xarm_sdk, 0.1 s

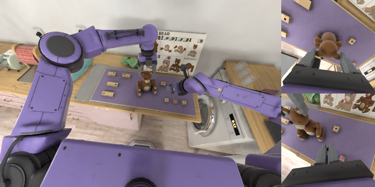R 472 -135 141, 47 31 -82, 48 -87 -6, 11. L 549 11 174, -13 -4 -99, 26 -97 0, 76. Base. Head 6 58. Camera 119 7 615, 53 5 -85, 10 -99 0
right.set_servo_cartesian([471.9, -135.3, 140.5, -176.0, -34.2, 26.6])
right.set_gripper_position(96)
left.set_servo_cartesian([549.0, 11.2, 174.2, 179.7, 7.9, 14.9])
left.set_gripper_position(691)
base.move(0.0, 0.0, 0.0)
head.move(5.8, 58.1)

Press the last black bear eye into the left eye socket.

right.set_servo_cartesian([484.1, -69.4, 169.9, -175.9, -57.5, 35.7])
right.set_gripper_position(0)
left.set_servo_cartesian([549.1, 10.9, 174.1, 179.7, 7.8, 15.0])
left.set_gripper_position(601)
head.move(5.7, 58.0)
